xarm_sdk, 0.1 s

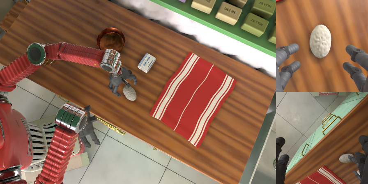R 535 -100 256, 0 0 -100, 0 100 0, 126, tips 18 -74 147, 18 74 147, -18 74 147, -18 -74 147. L 722 67 81, 13 -23 -96, -93 -37 -4, 83, tips 18 50 146, 18 -49 147, -18 -49 147, -18 49 147. Camera 698 -245 1159, 7 24 -97, 96 -29 0
right.set_servo_cartesian([534.7, -99.9, 255.6, -180.0, -0.1, -180.0])
right.set_gripper_position(850)
right.move_thumb(18.4, -73.8, 146.7)
right.move_index(18.4, 73.6, 146.7)
right.move_middle(-18.4, 73.6, 146.7)
right.move_ring(-18.4, -73.6, 146.7)
left.set_servo_cartesian([722.0, 67.3, 80.9, -177.7, -15.3, -68.8])
left.set_gripper_position(559)
left.move_thumb(18.4, 49.6, 146.4)
left.move_index(18.4, -49.4, 146.8)
left.move_middle(-18.4, -49.4, 146.8)
left.move_ring(-18.4, 49.3, 146.8)

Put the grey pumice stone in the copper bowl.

right.set_servo_cartesian([534.6, -100.0, 255.6, -180.0, 0.0, -180.0])
left.set_servo_cartesian([729.3, 56.9, 73.2, -177.0, -15.9, -71.5])
left.set_gripper_position(564)
left.move_thumb(18.4, 49.7, 146.4)
left.move_index(18.4, -49.7, 146.7)
left.move_middle(-18.4, -49.7, 146.7)
left.move_ring(-18.4, 50.3, 146.8)
